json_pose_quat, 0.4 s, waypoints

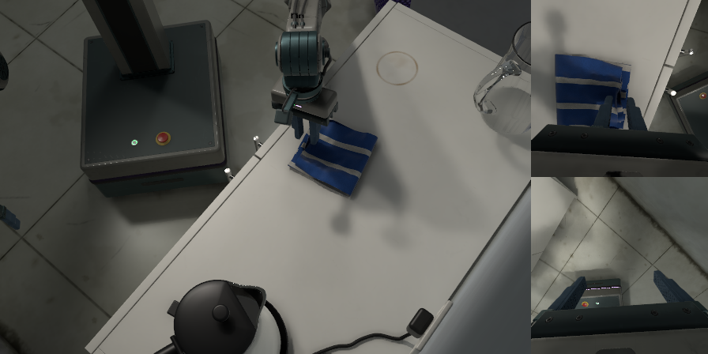R 599 -240 699, 0 0 -100, 0 -100 0, 110. L 556 458 838, 19 0 -98, -55 -83 -10, 22. Camera 1101 413 1839, -42 -4 -91, 10 99 -9
{"right": {"position": [0.599, -0.240, 0.699], "rotation": [0.001, 1.000, 0.000, -0.001], "gripper": 0.110}, "left": {"position": [0.556, 0.458, 0.838], "rotation": [0.026, -0.953, 0.289, -0.090], "gripper": 0.022}}

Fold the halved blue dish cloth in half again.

{"left": {"position": [0.559, 0.460, 0.817], "rotation": [0.021, -0.953, 0.289, -0.088]}}
